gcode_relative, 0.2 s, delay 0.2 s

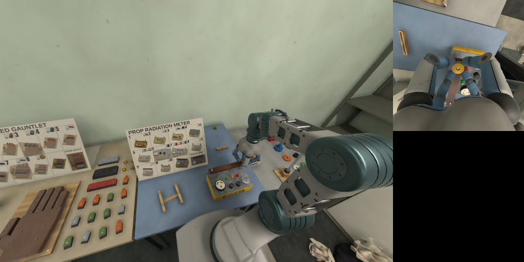R 345 -200 146, 0 0 -100, -84 55 0, 26, tips 0 -23 158, 24 0 157, 0 22 158, -24 0 158. Base. Camera 20 142 724, 71 -19 -68, -25 -97 0

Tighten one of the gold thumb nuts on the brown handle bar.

G91 G1 X0.0 Y0.0 Z0.0 A0.0 B0.0 C0.0 S9.6
M100 (thumb) 0.0 7.1 -1.4
M100 (index) -4.8 0.0 -3.5
M100 (middle) 0.0 -10.3 -3.5
M100 (ring) 9.9 0.0 -3.3
